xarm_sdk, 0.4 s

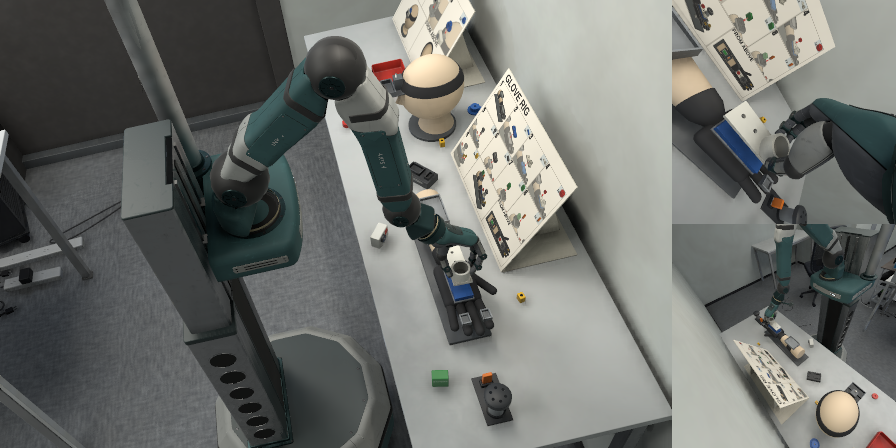R 469 -128 169, 1 -29 -96, 100 8 -2, 32, tips 16 21 124, 24 69 125, 6 67 126. Base. Camera 208 -919 1383, 1 63 -78, 98 -18 -13
arm.set_servo_cartesian([468.7, -127.6, 168.8, -179.0, 16.7, 94.6])
arm.set_gripper_position(283)
arm.move_thumb(16.1, 21.0, 124.3)
arm.move_index(24.0, 68.8, 125.5)
arm.move_middle(5.9, 67.0, 125.6)
base.move(0.0, 0.0, 0.0)

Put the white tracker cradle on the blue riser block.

arm.set_servo_cartesian([469.3, -137.4, 158.6, -179.0, 17.1, 93.9])
arm.set_gripper_position(152)
arm.move_thumb(18.3, 47.6, 116.4)
arm.move_index(22.2, 55.7, 122.0)
arm.move_middle(6.1, 55.1, 120.6)
